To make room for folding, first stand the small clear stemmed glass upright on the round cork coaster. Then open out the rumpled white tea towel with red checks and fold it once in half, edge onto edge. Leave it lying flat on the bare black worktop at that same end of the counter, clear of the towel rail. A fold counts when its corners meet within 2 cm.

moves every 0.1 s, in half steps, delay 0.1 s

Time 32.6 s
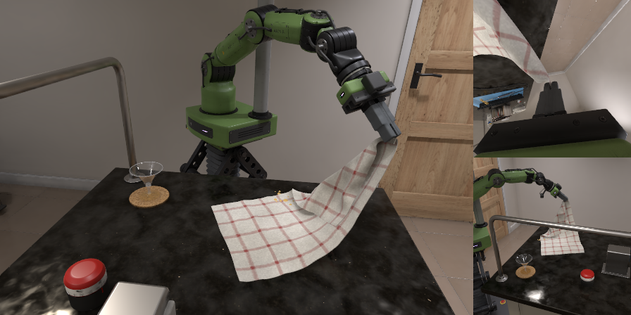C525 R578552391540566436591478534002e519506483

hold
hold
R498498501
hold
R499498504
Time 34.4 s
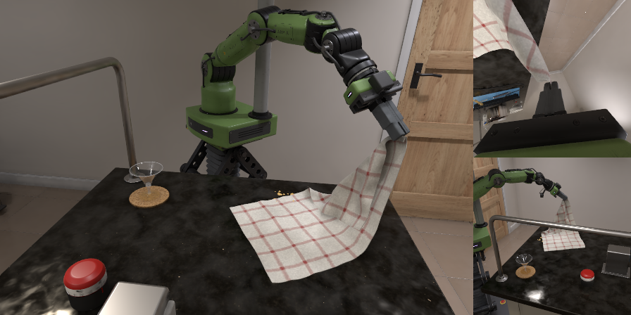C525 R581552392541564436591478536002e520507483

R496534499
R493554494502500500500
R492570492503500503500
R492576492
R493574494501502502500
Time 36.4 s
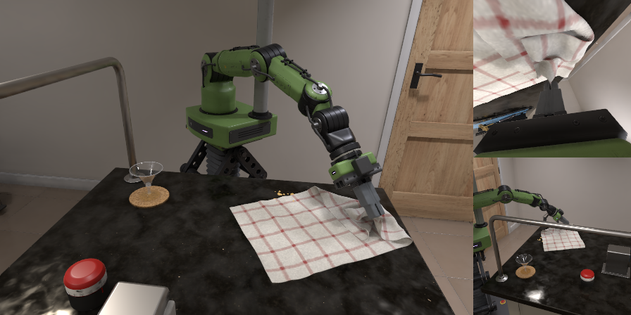C525 R577597388537569438592481534002e522530475

hold
hold
hold
hold
R497486505
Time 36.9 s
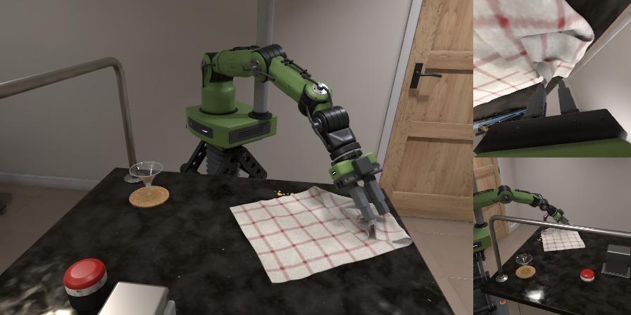C525 R577596388537569438592481534026e522530475

R492466508
R485442511
R478426513502500500500
R459430516507500506500
R431450520513500514500
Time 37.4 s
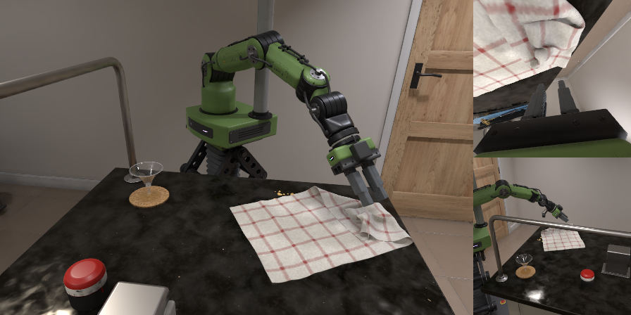C525 R575586390537569438592481534026e519520476

R408472520517498521500
R396488521523498524500
R389498522525500525500
R387502523523500524500
R389510523523498524503
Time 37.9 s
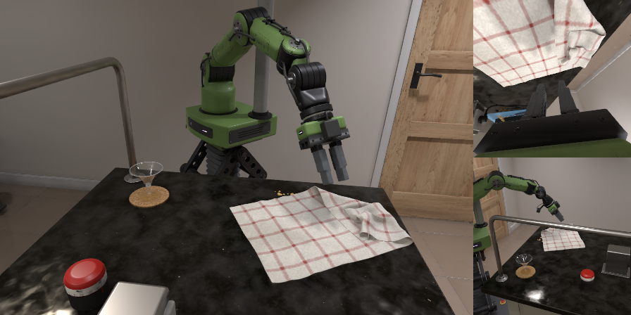C525 R551579395524584451594492532026e509506478

R389516522524498520500
R392526518521498516508
R397538515519500513500
R402546512518500509505
R406548511517500504500
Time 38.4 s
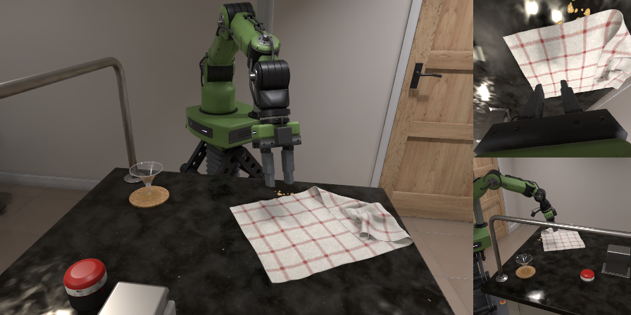C525 R523585399510594468594501533034e500505476

R419546510516500504503
R438534509512500503500
R463520507
R484506506502500500500
hold
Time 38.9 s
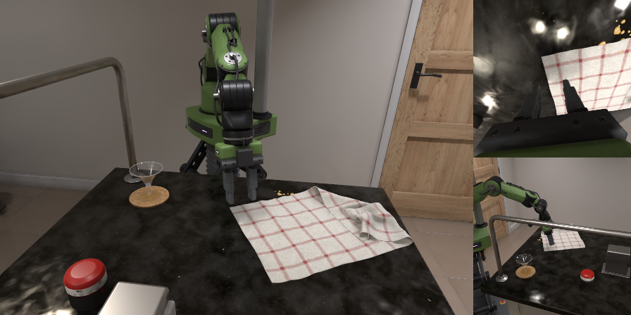C525 R504596401507598480594500533042e491510472

hold
hold
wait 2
R503496503
hold
hold
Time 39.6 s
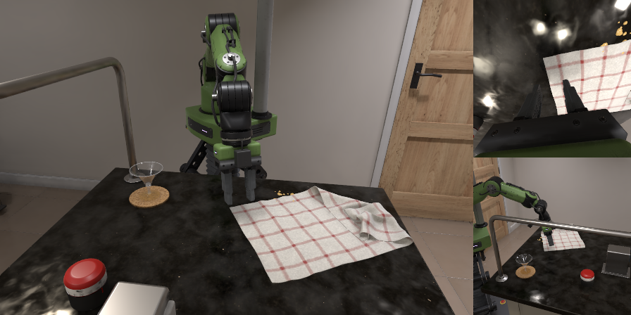C525 R504596401507598480594500533042e491510472

hold
R503512497499500498500
R504526491500500494500
R505536487498500491500
R505538489498500491500
R503532495
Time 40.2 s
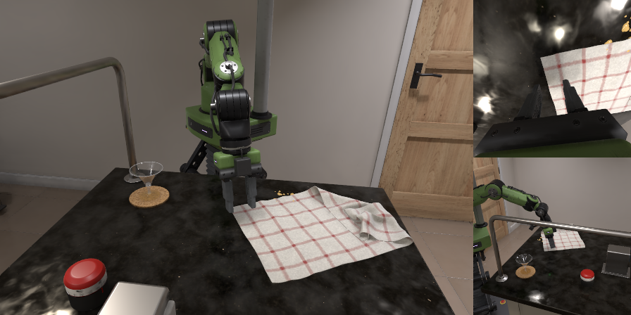C525 R505601399510597480594497533042e489515469

R502522499
R501510502498500500500
hold
hold
R501500504500500500460
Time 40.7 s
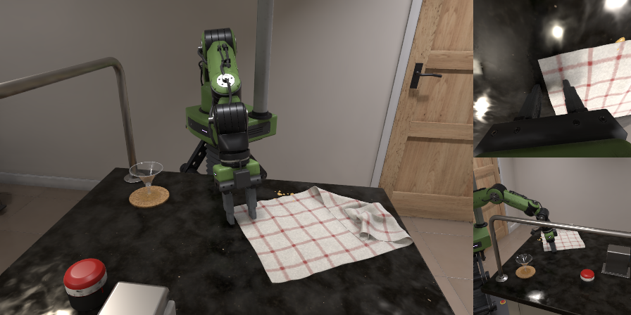C525 R505607398513597479594495533042e489519468

R501500504500500500460
R501500504500500500460
hold
R503498505500500498468
R501498502500500500500
hold
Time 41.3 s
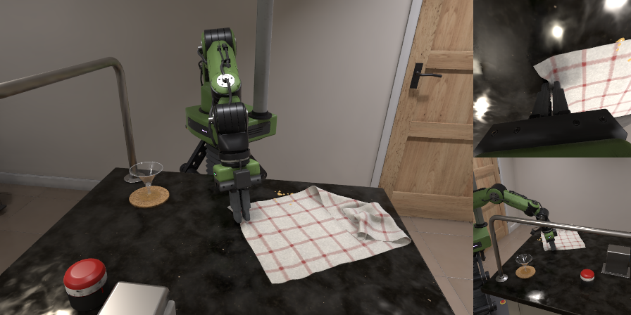C525 R505607398513597479594495533003e489519468

hold
R499500504
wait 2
R487490511502502509500
R470480521502506517500
R455482530500512516500
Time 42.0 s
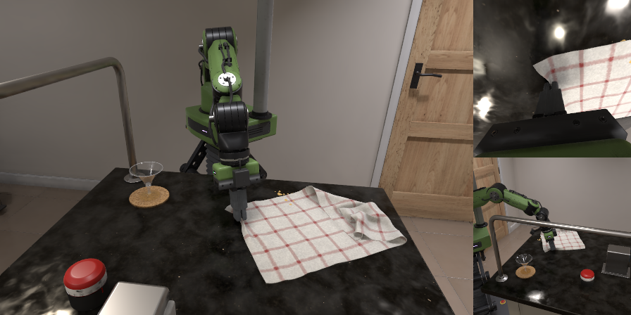C525 R503606399509597479595498532002e489519468

R441490539500516515500
R432496541499518512500
R431496542499518512500
R437496546499520510500
R442496549498520510500
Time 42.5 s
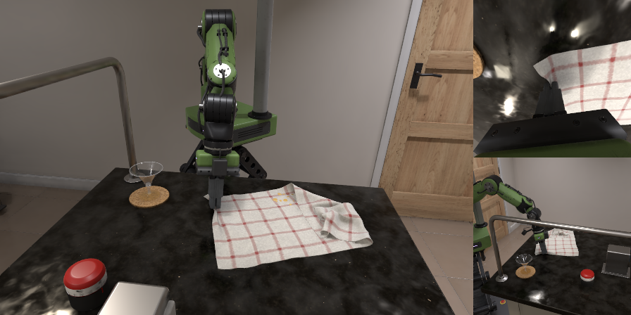C525 R487605409494597478598510518002e489508473

R449498553498518510500
R457498555500518508500
R464498559500520506500
R468498560501518504500
R472496555501516504500
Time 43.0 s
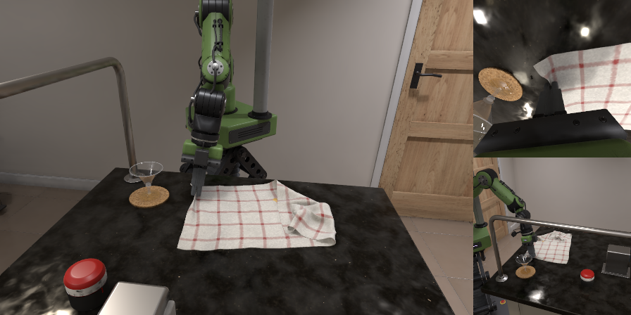C525 R475605423484596479599517500002e486500478

R476496547501514504500
R486498530
R495498511500504502500
hold
hold
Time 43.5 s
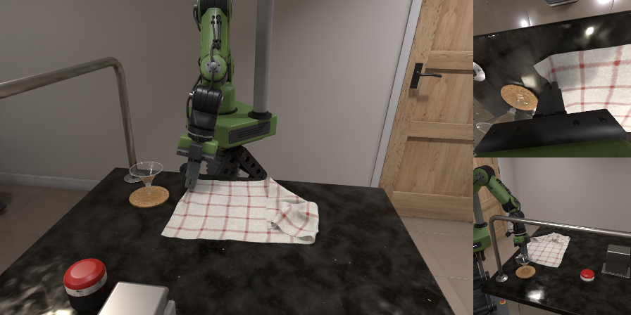C525 R471605431479596481598519492002e486496480

hold
hold
R501498502500500500526
hold
hold
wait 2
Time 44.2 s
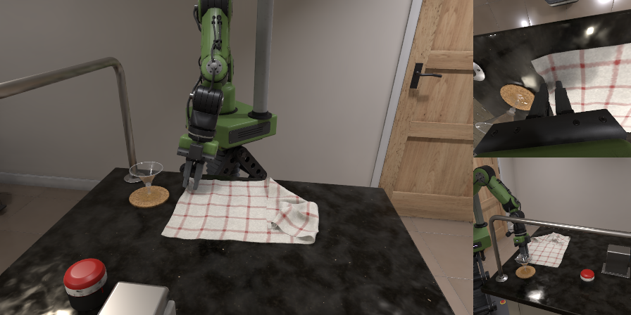C525 R471605431479596481598519492023e486496480

hold
R501490504
R503470503
R510450502
R521434497499498498500
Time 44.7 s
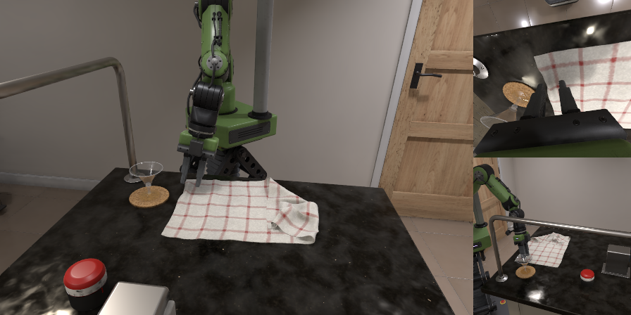C525 R472601431479596481598519492028e486494481

R539436485497496497503
R561458464493492494500
R580482446490488491507
R586496439488488491500
R588500438488488491503
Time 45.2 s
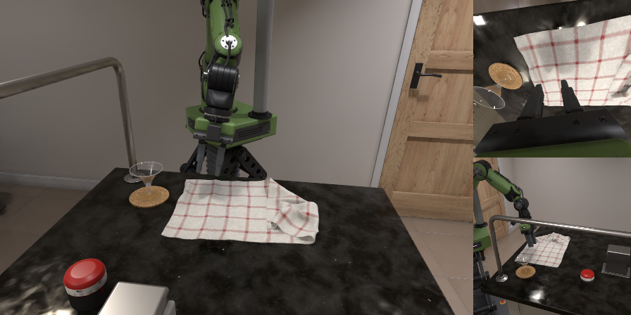C525 R486590421486596475599514498035e490490485

R586500437488486491500
R586500437488486491503
R588500438486488488500
R587500440486488488503
R586500439488486491500
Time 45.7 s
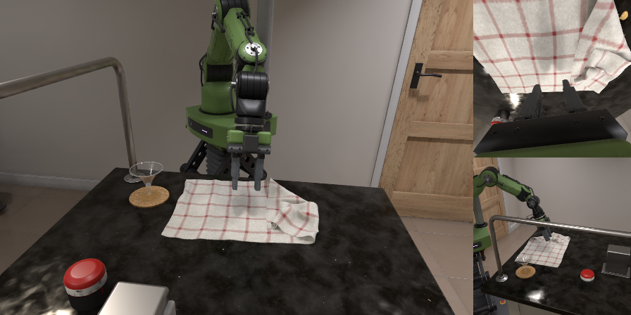C525 R509591404498593464600505508044e497499479

R578500445488488491500
R562500458489490493500
R540498473493494496500
R517496488
hold
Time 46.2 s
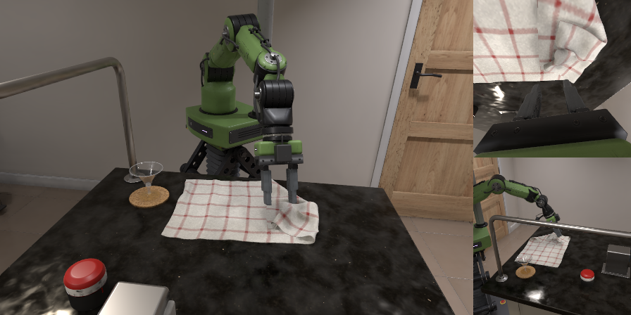C525 R526592392506590457599501516044e504511474

hold
hold
hold
R500516506500494500503
R500534508502490499500
R498548510504490499500
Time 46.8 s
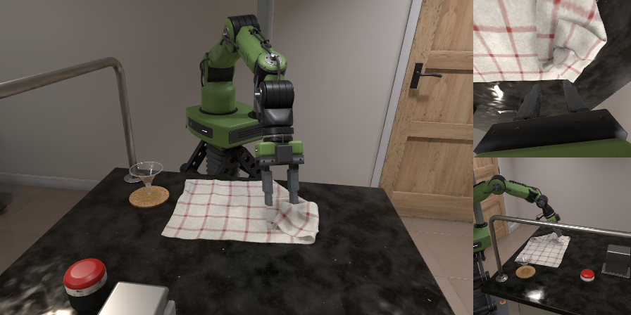C525 R526593392507590457598501518044e504512474

R498548510504490501500
R500540508502492500500
R500528506502496500500
hold
R500502502
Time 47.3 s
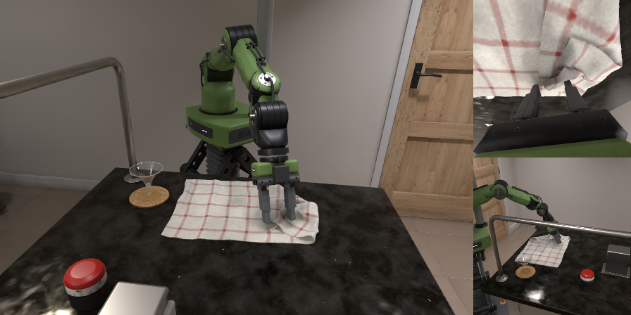C525 R526605393510591461597500525047e502518471

hold
R499496504500500500460
R501496504498500500460
R501496502498500500460
hold
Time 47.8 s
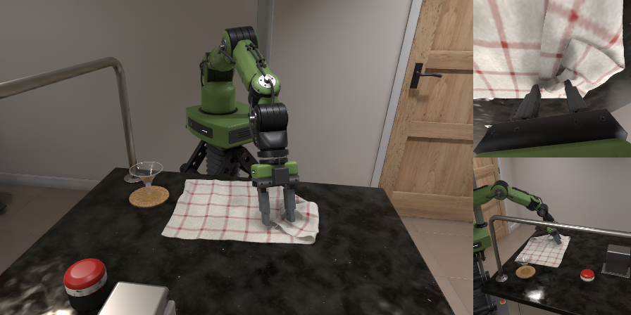C525 R526605393510591461597500525047e502518471

R499498504500500500490
R499498504500500500490
R500496502500500500495
hold
hold
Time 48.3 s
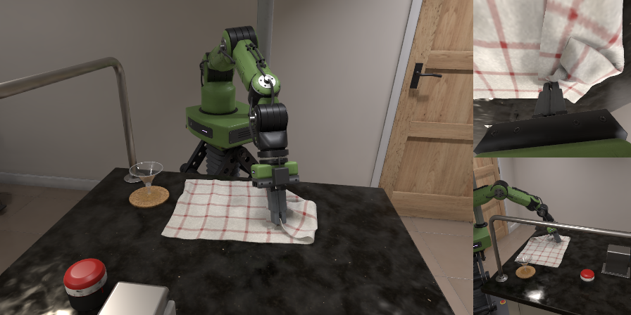C525 R526605393510591460597500525010e502518471

hold
hold
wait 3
R506476501498500500500
R515454500497500497500
R528436495493498496500
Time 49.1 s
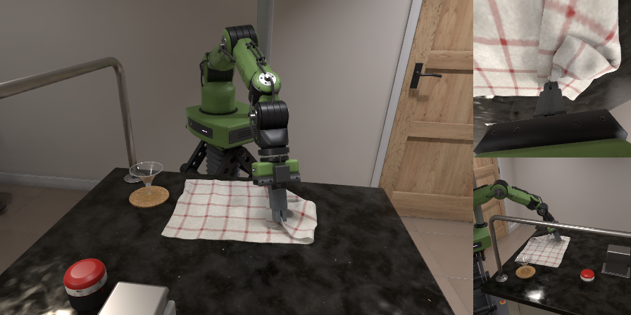C525 R526602393511591460597500525003e502517471

R542432490489496495500
R562432485485494494500
R577440480482492491500
R593460476478488490500
R598484473474486489500
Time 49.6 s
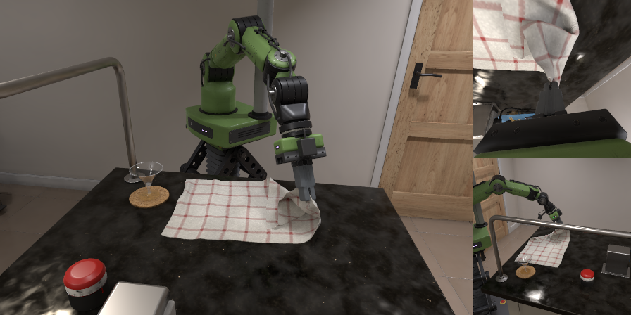C525 R542586388519584449595497530003e507512474

R596510473474486489500
R586530476476490490500
R571548481478494488500
R557556486481496487500
R540552489486496488500
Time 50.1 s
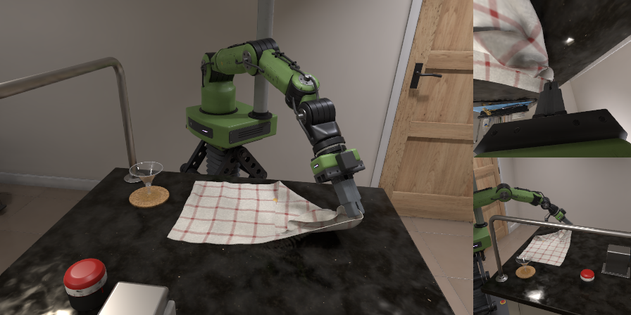C525 R564593382531570436592496540003e517526473

R524540494490498491500
R511522499
hold
R499498504498500500500
hold
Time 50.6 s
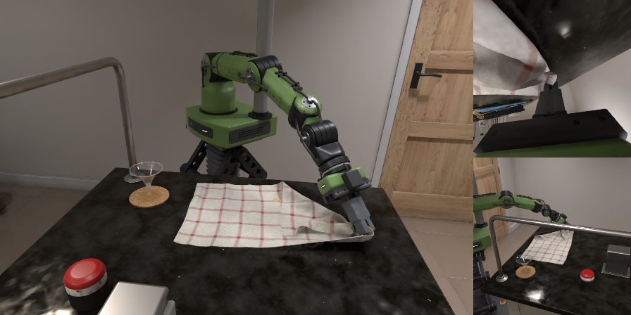C525 R569601380535564432591493541003e519537472

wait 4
R497498503
hold
R497496503
hold
hold
